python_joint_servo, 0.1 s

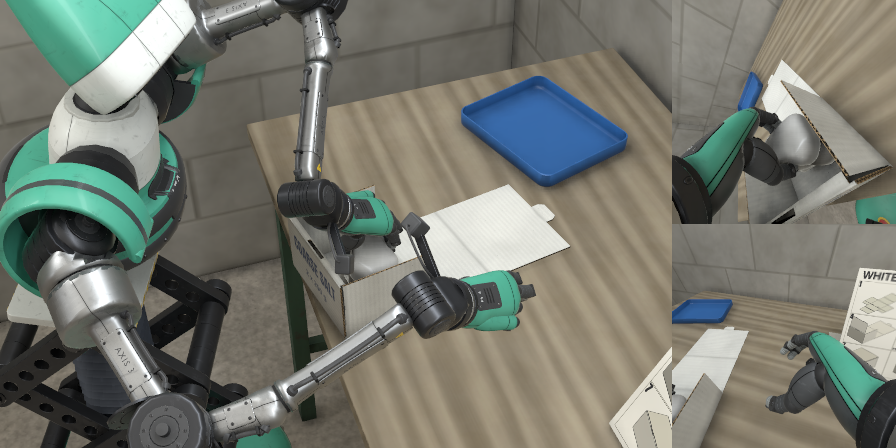R joints 62 53 -43 96 90 -60 23, 574 -152 161, -12 56 -82, 95 30 7, 70, tips 15 4 124, 24 89 125, 6 89 125, -10 41 66, -21 39 59. L joints 125 4 -118 109 88 -94 118, 401 28 79, -17 32 -93, -89 -46 0, 41, tips 15 -20 124, 24 -76 125, 7 -75 125, -10 -43 56, -22 -42 51. Torso joints 231. Base. Camera 532 -1233 1253, -10 74 -66, 99 9 -5
right.servo_j([1.079, 0.926, -0.742, 1.681, 1.567, -1.040, 0.395])
right.gripper.move(0.070)
right.move_thumb(0.015, 0.004, 0.124)
right.move_index(0.024, 0.089, 0.125)
right.move_middle(0.006, 0.089, 0.125)
right.move_ring(-0.010, 0.041, 0.066)
right.move_little(-0.021, 0.039, 0.059)
left.servo_j([2.183, 0.077, -2.065, 1.909, 1.534, -1.648, 2.058])
left.gripper.move(0.041)
left.move_thumb(0.015, -0.020, 0.124)
left.move_index(0.024, -0.076, 0.125)
left.move_middle(0.007, -0.075, 0.125)
left.move_ring(-0.010, -0.043, 0.056)
left.move_little(-0.022, -0.042, 0.051)
torso.move(0.231)
base.move(0.000, 0.000, 0.000)

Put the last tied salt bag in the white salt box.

right.servo_j([1.078, 0.927, -0.741, 1.682, 1.568, -1.039, 0.395])
right.move_index(0.024, 0.090, 0.125)
right.move_middle(0.006, 0.090, 0.125)
right.move_little(-0.021, 0.039, 0.060)
left.servo_j([2.178, 0.076, -2.068, 1.910, 1.529, -1.645, 2.064])
left.gripper.move(0.026)
left.move_thumb(0.016, -0.035, 0.121)
left.move_index(0.023, -0.067, 0.125)
left.move_middle(0.006, -0.070, 0.123)
left.move_ring(-0.011, -0.042, 0.056)
